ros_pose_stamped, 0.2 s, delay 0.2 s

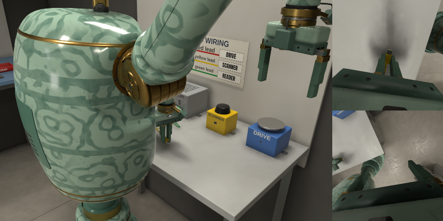R 307 -361 391, 0 0 -100, 0 -100 0, 110. L 304 86 34, 0 0 -100, -100 5 0, 14. Base. Camera -224 -687 584, 51 75 -42, 83 -56 1
right_pose: {position: {x: 0.3072, y: -0.3614, z: 0.3911}, orientation: {x: -1.000, y: -0.001, z: 0.000, w: 0.001}}
right_gripper: {position: 0.1100}
left_pose: {position: {x: 0.3042, y: 0.0859, z: 0.0341}, orientation: {x: 0.688, y: -0.726, z: 0.001, w: 0.002}}
left_gripper: {position: 0.0138}
base: {forward: 0.0000, left: 0.0000, turn_left: 0.000}

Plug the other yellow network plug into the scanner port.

right_pose: {position: {x: 0.3074, y: -0.3614, z: 0.3911}, orientation: {x: -1.000, y: -0.001, z: 0.000, w: 0.001}}
left_pose: {position: {x: 0.3292, y: 0.0805, z: 0.0520}, orientation: {x: 0.394, y: -0.919, z: -0.001, w: 0.001}}
left_gripper: {position: 0.0000}
